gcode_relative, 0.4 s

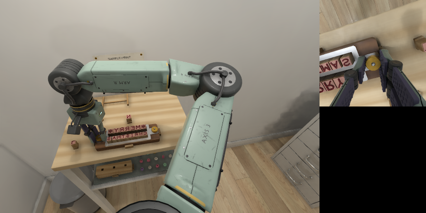R 581 143 41, 0 0 -100, 30 95 0, 23. Base. Camera 237 -16 474, 72 -14 -68, -19 -98 0

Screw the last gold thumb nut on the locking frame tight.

G91 G1 X0.7 Y-0.2 Z-0.4 A-0.2 B0.1 C-3.6 S0.3
